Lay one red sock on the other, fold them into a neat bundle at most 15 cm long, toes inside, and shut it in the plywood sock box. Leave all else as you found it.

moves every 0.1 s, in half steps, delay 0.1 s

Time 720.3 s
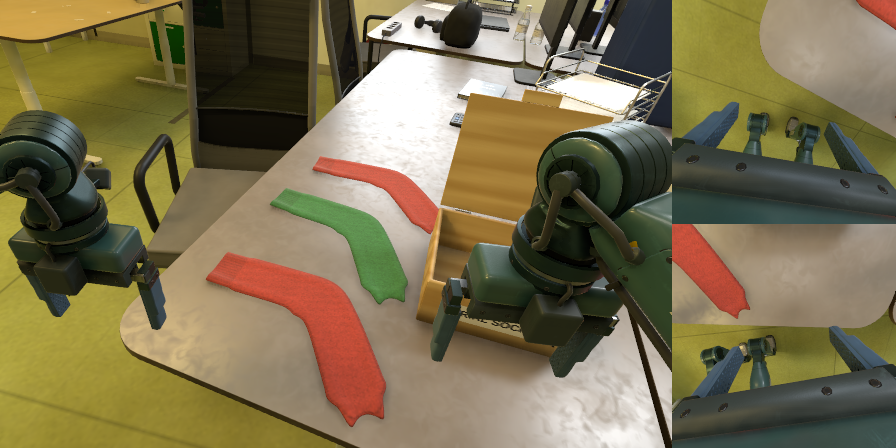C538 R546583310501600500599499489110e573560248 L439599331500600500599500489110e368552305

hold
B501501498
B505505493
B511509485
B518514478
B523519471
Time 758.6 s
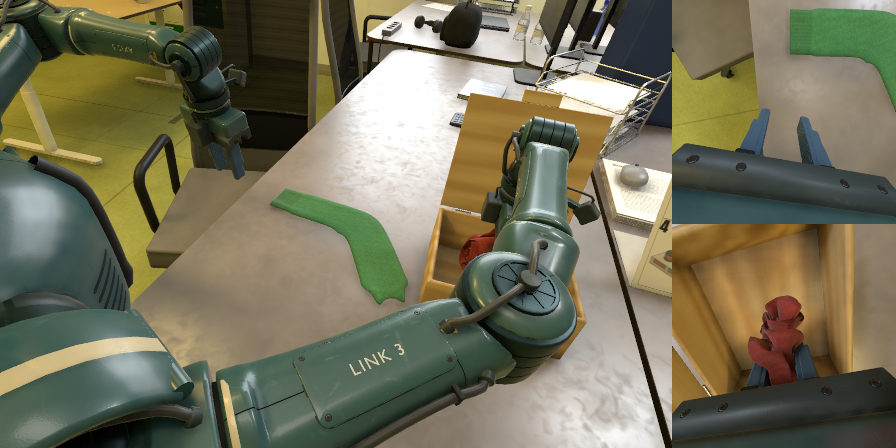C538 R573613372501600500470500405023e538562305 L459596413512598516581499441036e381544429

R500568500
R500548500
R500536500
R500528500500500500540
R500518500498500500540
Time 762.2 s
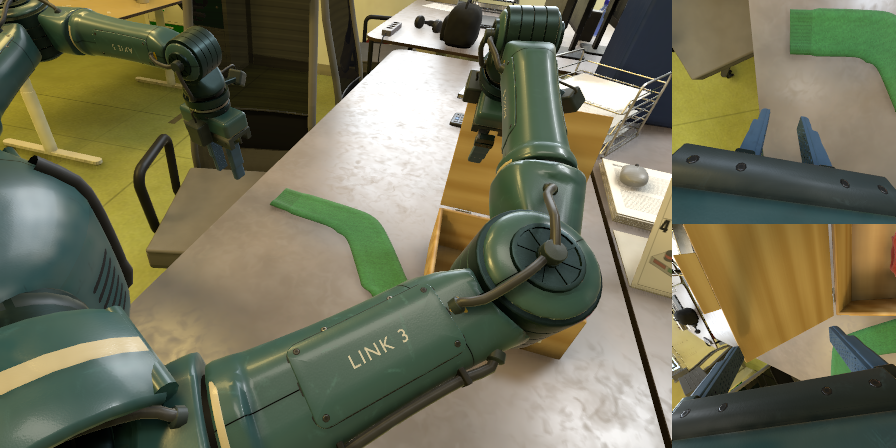C538 R566562409521574565478568430110e535549307 L459596413512598516581499441036e381544429

hold
R502500500
hold
R500504502
R504512509
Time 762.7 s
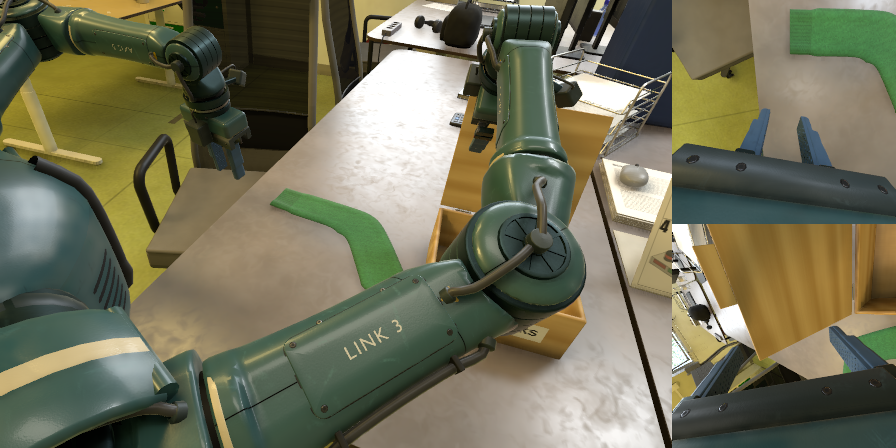C538 R566561412522571567479571432110e535549307 L459596413512598516581499441036e381544429

R510524520
R514536530
R515540536500502500500
R513538534
R509530525500502500500
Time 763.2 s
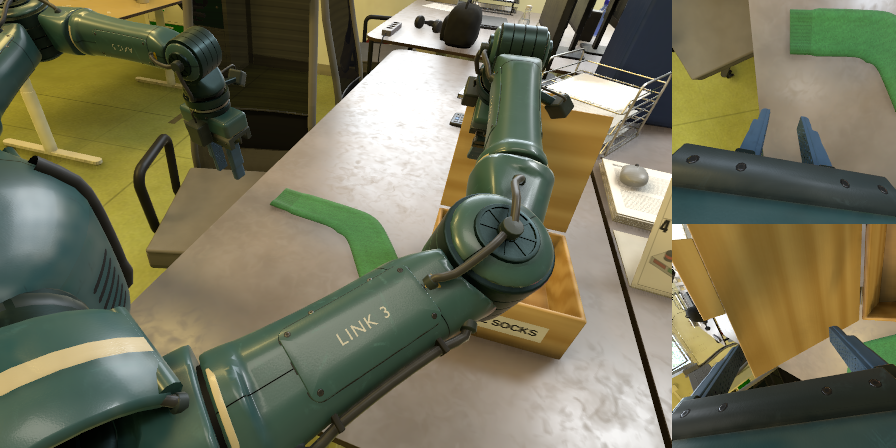C538 R569569419522571567478570432110e531552316 L459596413512598516581499441036e381544429

R502504500502502500500
R493482473506500499487
R487472458508500498500
R484476452506500499467
R484478452505500497500
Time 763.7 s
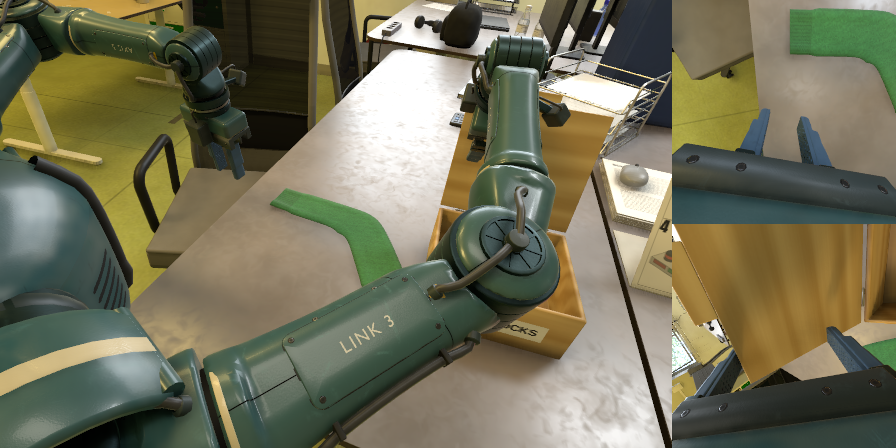C538 R568567414523568570479573435096e537553306 L459596413512598516581499441036e381544429

R485480448505500497469
R486484442508500498500
R487484435508500498476
R490490429510500498500
R493498424510498498489
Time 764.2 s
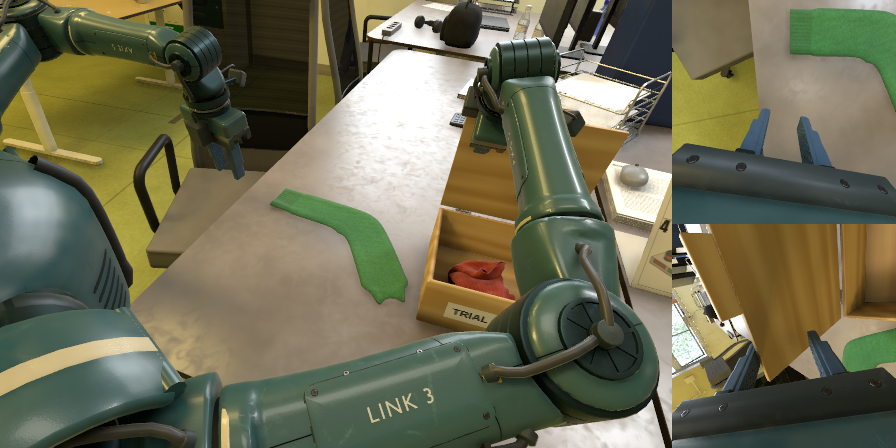C538 R564562399525563574480578441050e543555286 L459596413512598516581499441036e381544429

R498518419510498498500
R503534414512500498500
R511548412509500496500
R518552415507500496500
R525556422506500499500
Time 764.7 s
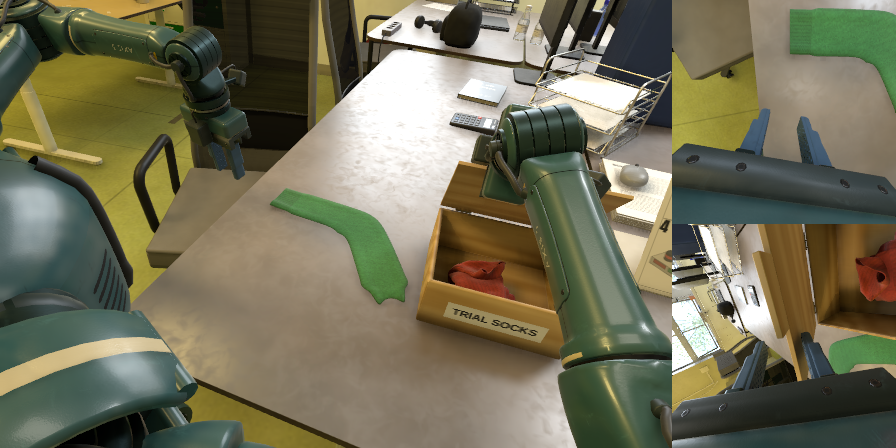C538 R565570376527555579483584448044e544563259 L459596413513598516581499441036e381544429

R528562425
R520568429e474508424
R511572433498500500500
R505574444496500501500
R500576457
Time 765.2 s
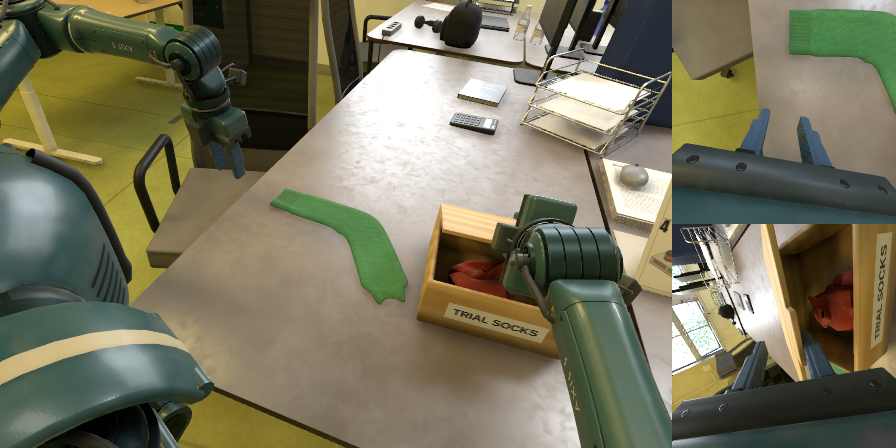C538 R570587357527553580483585450044e537566239 L459596413513598516581499441036e381543429

R499562474
R499548486498498500500
R501530496
R500518500
R500510500
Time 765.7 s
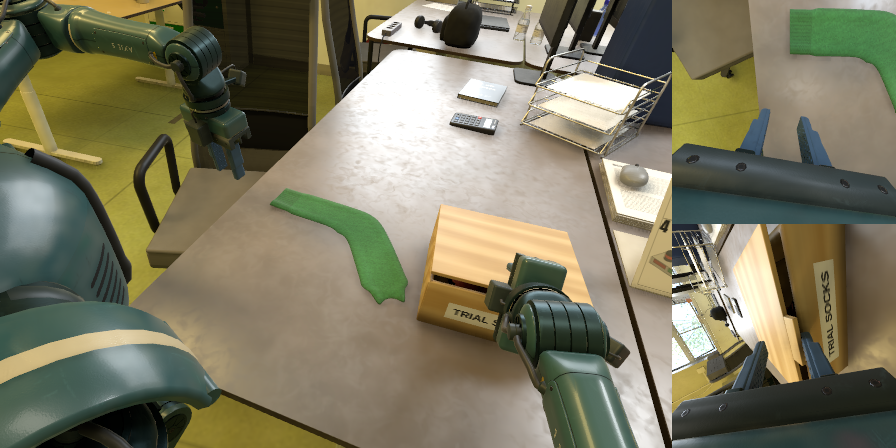C538 R570600352526555580483584448044e535568236 L459596413512598516581499441036e381543429

R498506500
R500506500
R500508500
R500508500
R500506500
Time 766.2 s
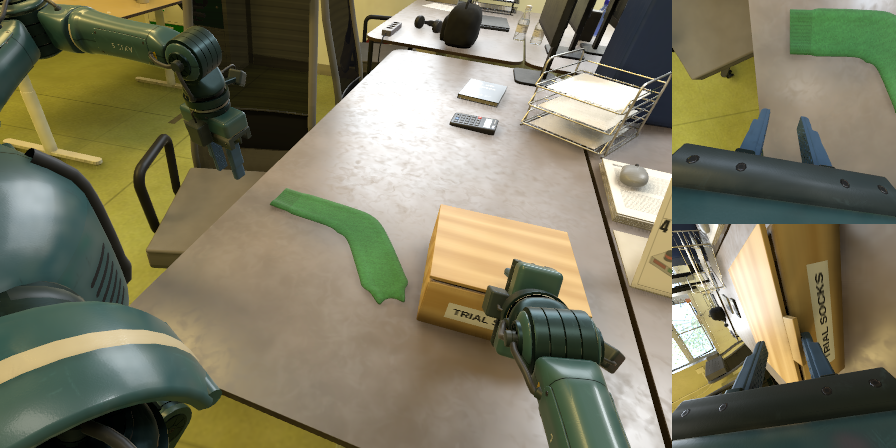C538 R570603352526555579483584448044e535568236 L459596413512598516581499441036e381543429

R500506500
R500506500
R500506500
R500504500
R500504500
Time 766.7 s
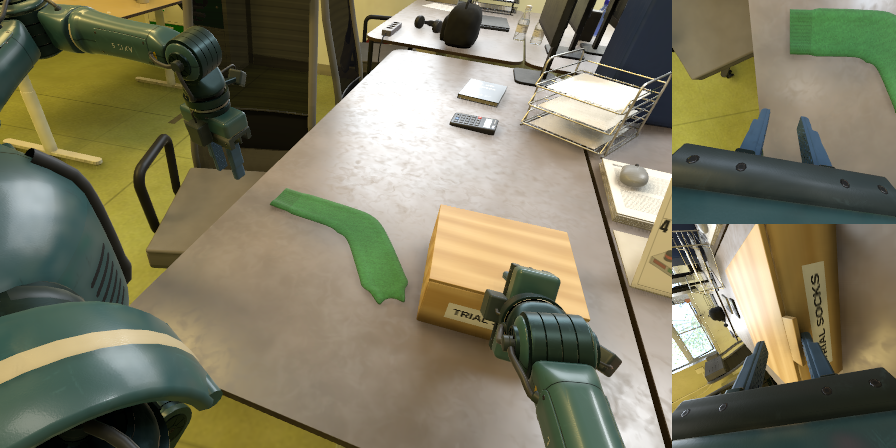C538 R570604352526555580483584448044e535569236 L459596413512598516581499441036e381543429

hold
hold
hold
R495498483
R489492465500500500540
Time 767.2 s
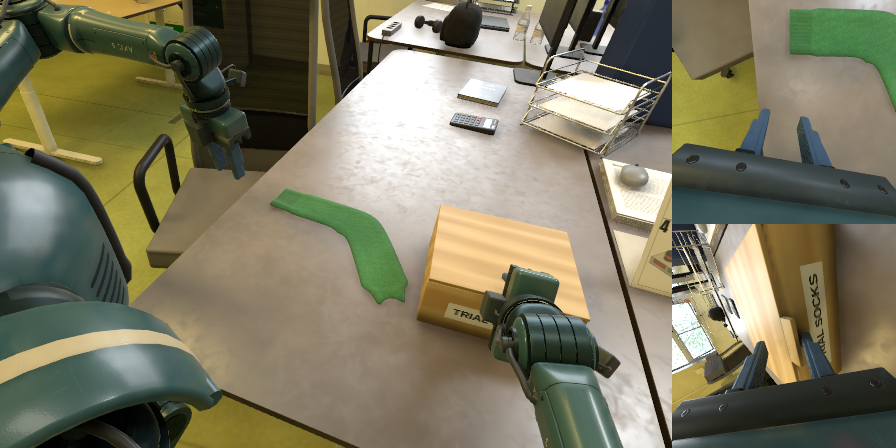C538 R570605352526555580483584448044e535569236 L459596413512598516581499441036e381543429

R485474454500500500540
R482458451500500500540
R482436451500500500540
R485426456500500502540
R489436467500500502538
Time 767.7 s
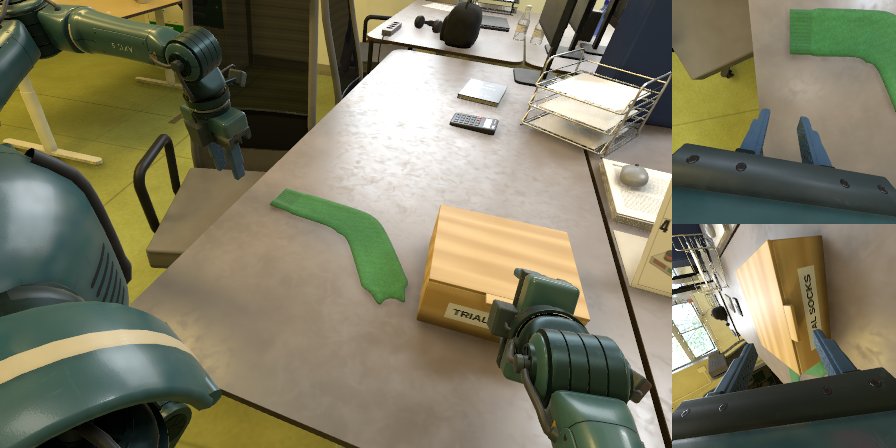C538 R565592338526555579483584448081e527561223 L459596413512598516581499441036e381543429

R494456479
R498478488
hold
hold
R500500502
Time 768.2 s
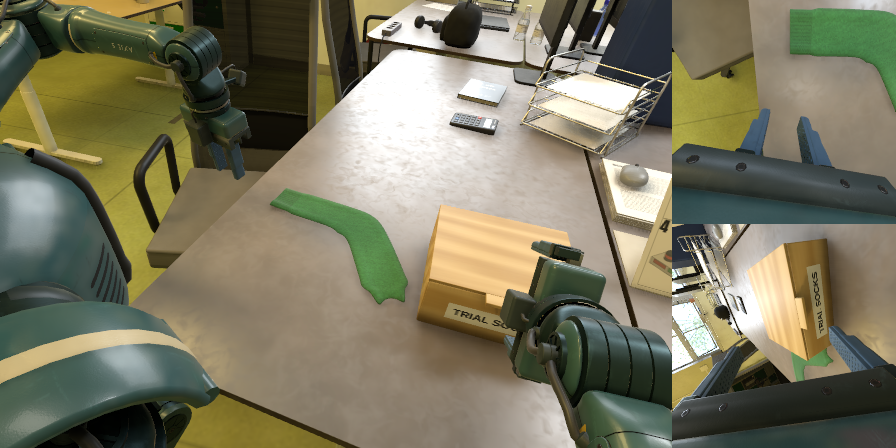C538 R564586335526555580483584448110e525560220 L459596413512598516581499441036e381543429

hold
hold
hold
hold
hold
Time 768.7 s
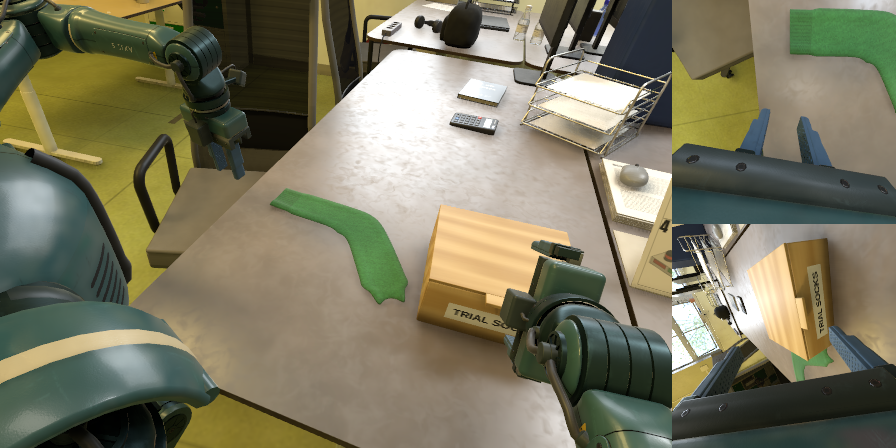C538 R564586335526555580483584448110e525560220 L459596413512598516581499441036e381543429

hold
hold
hold
hold
hold
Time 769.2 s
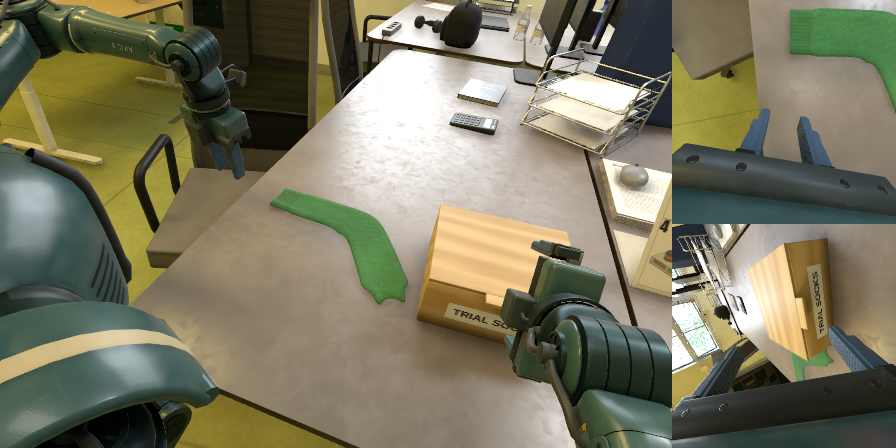C538 R564586335526555580483584448110e525560220 L459596413512598516581499441036e381543429

done
